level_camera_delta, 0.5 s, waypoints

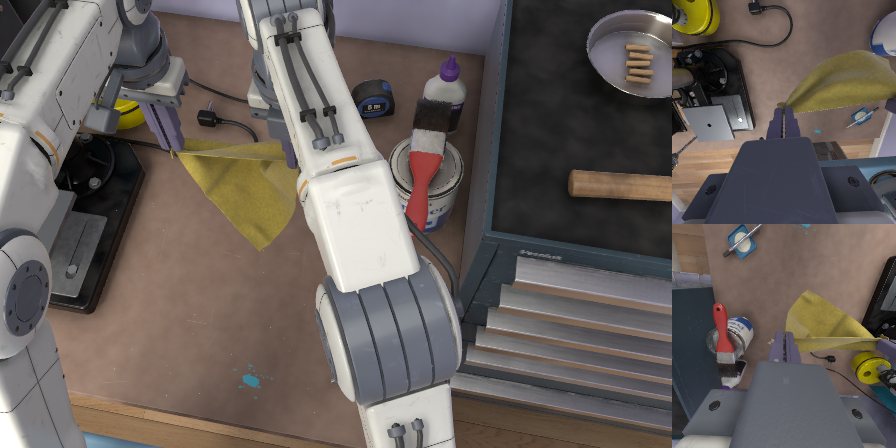R -56 671 423, 0 100 0, -98 0 19, 2. L -212 672 453, 0 100 0, 98 0 -19, 3. Camera 924, -1 89 45, 100 1 0

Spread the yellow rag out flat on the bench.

R500500500500500500501 L500500500500500500503
